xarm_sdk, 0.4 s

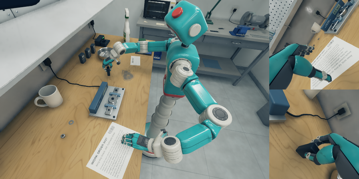R 447 14 1038, 0 0 -100, 94 33 0, 13, tips 10 18 82, 16 41 83, 4 41 83, -6 26 40, -14 26 36. L 208 439 1052, 39 -9 -92, -90 19 -40, 63, tips 10 8 81, 14 -70 82, 2 -70 83, -9 -70 80, -18 -69 68. Camera 201 623 1550, 7 -68 -73, -98 -17 6
right.set_servo_cartesian([447.1, 14.0, 1037.8, 179.9, -0.1, 109.4])
right.set_gripper_position(176)
right.move_thumb(10.1, 17.8, 82.2)
right.move_index(15.6, 40.7, 82.9)
right.move_middle(3.8, 40.8, 82.7)
right.move_ring(-6.3, 26.2, 39.7)
right.move_little(-14.1, 26.0, 35.6)
left.set_servo_cartesian([208.2, 439.1, 1052.1, -156.7, -0.4, -102.2])
left.set_gripper_position(850)
left.move_thumb(10.3, 7.9, 81.3)
left.move_index(13.6, -69.7, 82.0)
left.move_middle(2.3, -69.9, 82.8)
left.move_ring(-8.5, -70.3, 80.4)
left.move_little(-18.2, -68.7, 67.5)

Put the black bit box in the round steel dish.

right.set_servo_cartesian([447.2, 14.5, 1091.6, 179.9, -0.1, 109.4])
right.set_gripper_position(6)
right.move_thumb(11.9, 37.0, 75.1)
right.move_index(13.9, 29.9, 79.0)
right.move_middle(3.4, 31.5, 78.6)
right.move_ring(-6.4, 26.3, 38.5)
right.move_little(-13.9, 25.9, 35.5)
left.set_servo_cartesian([208.2, 439.2, 1052.0, -156.7, -0.4, -102.1])
left.move_thumb(10.4, 8.0, 81.2)
left.move_index(13.6, -69.5, 81.6)
left.move_middle(2.3, -70.0, 82.8)
left.move_ring(-8.5, -70.2, 80.4)
left.move_little(-18.0, -69.0, 67.5)
